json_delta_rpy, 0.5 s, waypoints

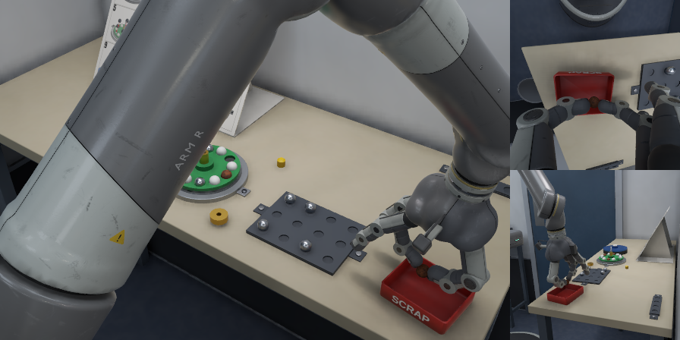R 590 -161 55, 3 17 -99, 15 97 17, 12, tips 0 -20 158, 30 94 177, 0 15 160, -30 95 176. Camera -36 -309 701, 64 46 -61, 58 -81 0

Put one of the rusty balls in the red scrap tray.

{"arm": {"position": {"x": -24.8, "y": 4.0, "z": -20.3}, "rotation": {"roll": 0.4, "pitch": 0.3, "yaw": 0.0}, "grip": 0.00, "thumb": {"thumb_x": 0.0, "thumb_y": 5.6, "thumb_z": -3.1}, "index": {"index_x": 0.0, "index_y": -0.1, "index_z": 0.1}, "middle": {"middle_x": 0.0, "middle_y": -7.2, "middle_z": -3.4}, "ring": {"ring_x": 0.0, "ring_y": -0.4, "ring_z": 0.2}}}
